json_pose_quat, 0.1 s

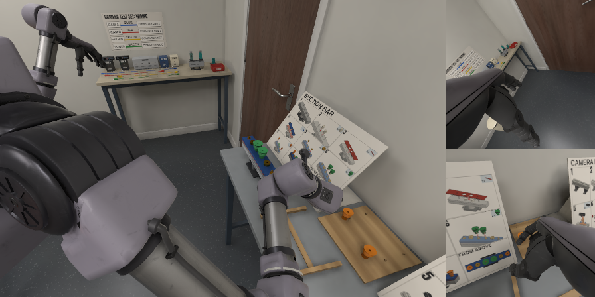R 450 -551 113, 58 3 -82, -4 -100 -6, 26, tips 15 18 124, 23 74 125, 5 44 74, -11 40 66, -27 38 60. L 593 425 346, 0 0 -100, -100 0 0, 96, tips 15 12 123, 26 -105 124, 5 -106 125, -16 -106 122, -40 -102 103. Base. Camera -51 -409 623, 74 27 -62, 35 -94 1
{"right": {"position": [0.450, -0.551, 0.113], "rotation": [0.023, -0.952, 0.031, -0.302], "gripper": 0.026, "thumb": [0.015, 0.018, 0.124], "index": [0.023, 0.074, 0.125], "middle": [0.005, 0.044, 0.074], "ring": [-0.011, 0.040, 0.066], "little": [-0.027, 0.038, 0.060]}, "left": {"position": [0.593, 0.425, 0.346], "rotation": [0.000, 0.707, -0.707, 0.000], "gripper": 0.096, "thumb": [0.015, 0.012, 0.123], "index": [0.026, -0.105, 0.124], "middle": [0.005, -0.106, 0.125], "ring": [-0.016, -0.106, 0.122], "little": [-0.040, -0.102, 0.103]}, "base": [0.000, 0.000, 0.000]}

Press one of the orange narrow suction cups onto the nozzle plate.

{"right": {"position": [0.424, -0.592, 0.101], "rotation": [0.002, -0.951, 0.104, -0.293], "index": [0.023, 0.075, 0.126], "middle": [0.005, 0.044, 0.075]}, "left": {"position": [0.592, 0.425, 0.346]}}
